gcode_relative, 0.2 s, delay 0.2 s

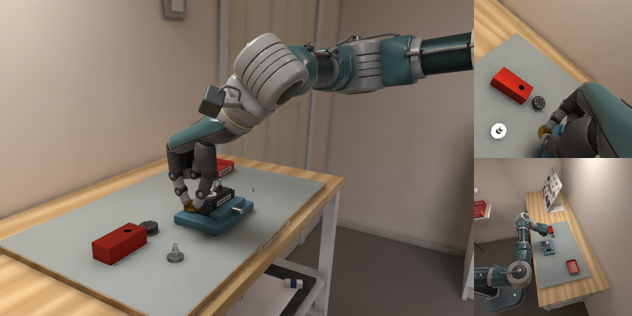R 551 105 83, 5 0 -100, 100 -5 5, 0, tips 15 35 124, 16 56 125, 7 44 66, -10 42 59, -21 41 53. Base. Camera 240 559 318, 44 -85 -30, -88 -47 2

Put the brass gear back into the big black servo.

G91 G1 X3.1 Y-31.1 Z2.1
